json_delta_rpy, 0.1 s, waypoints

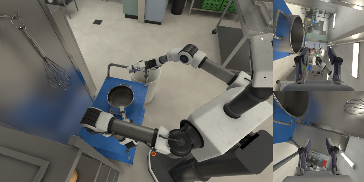R 725 119 1105, 36 90 -24, -13 30 95, 48. L 449 329 1084, 97 -24 4, -1 13 99, 62. Camera 48 459 1937, 47 -28 -83, -51 -86 0

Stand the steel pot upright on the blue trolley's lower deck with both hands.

{"right": {"position": {"x": 0.1, "y": 0.0, "z": -10.0}, "rotation": {"roll": -0.2, "pitch": 0.1, "yaw": 0.0}}, "left": {"position": {"x": 0.2, "y": 0.0, "z": -10.0}}}
